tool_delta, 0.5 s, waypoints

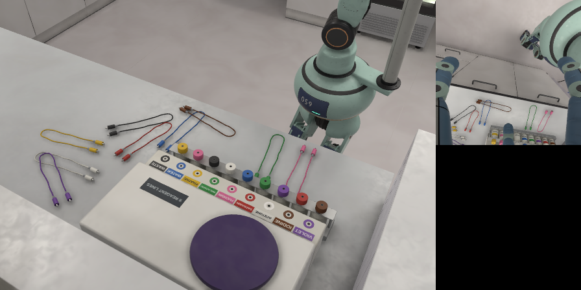R 165 663 1506, -1 100 0, 70 0 -72, 142, tips 0 -82 147, 71 41 147, -71 41 147. Base. Camera 1027, 1 70 71, 100 -1 0

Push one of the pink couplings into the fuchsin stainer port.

R496497501500500500500 B572459623
